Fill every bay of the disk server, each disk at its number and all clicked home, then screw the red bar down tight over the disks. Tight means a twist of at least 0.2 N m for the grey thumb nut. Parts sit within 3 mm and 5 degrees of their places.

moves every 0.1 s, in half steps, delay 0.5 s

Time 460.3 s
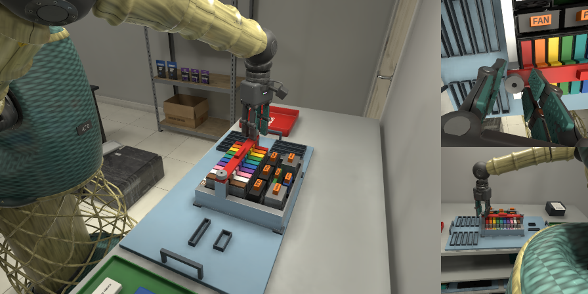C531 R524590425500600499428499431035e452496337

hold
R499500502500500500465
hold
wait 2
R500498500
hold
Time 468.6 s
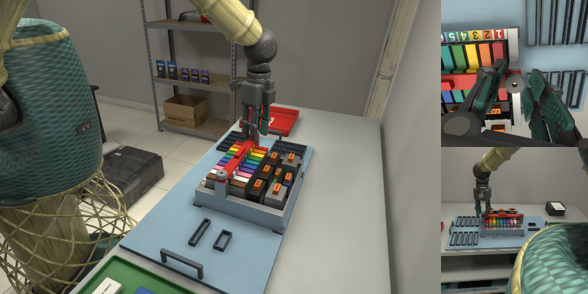C531 R524591425499600500571500571036e433461394

Re520528425
Re523532426
Re525536426
Re525540426
Re525546428
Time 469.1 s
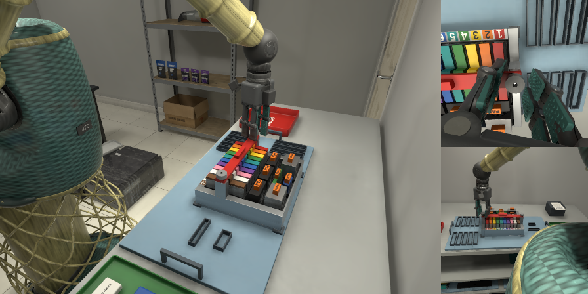C531 R524590425499600500571500571036e437464381

Re524550430
Re523554434
Re516536457
hold
hold
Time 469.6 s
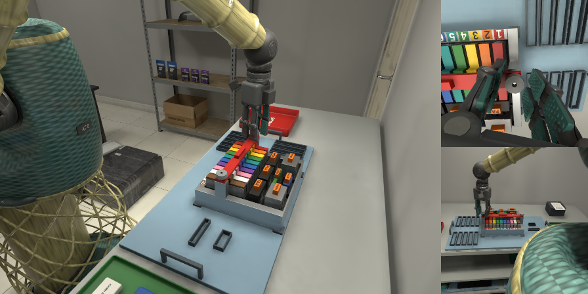C531 R524590425499600500571500571036e443473361

hold
hold
R500500500500498500500
R500500500500476500500
R500500500500452500500
